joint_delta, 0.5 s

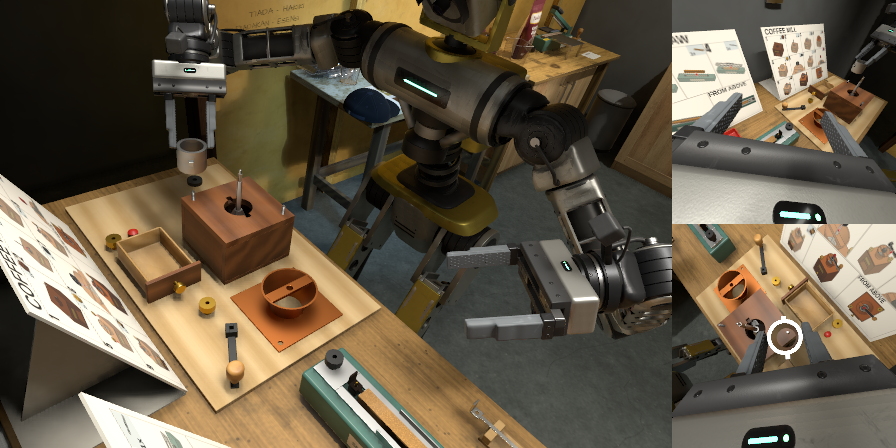R joints 58 51 -34 112 -93 90 -10, 457 -179 211, 29 49 -82, 87 -50 0, 47. L joints 3 48 34 118 -78 74 -37, 423 319 262, 67 -69 -28, -74 -67 -11, 110. Torso joints 380. Base. Camera 854 452 643, -63 -49 -61, -70 70 16

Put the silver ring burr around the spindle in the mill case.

R561422481470592570381490 L500500500500500500500500 B500500500
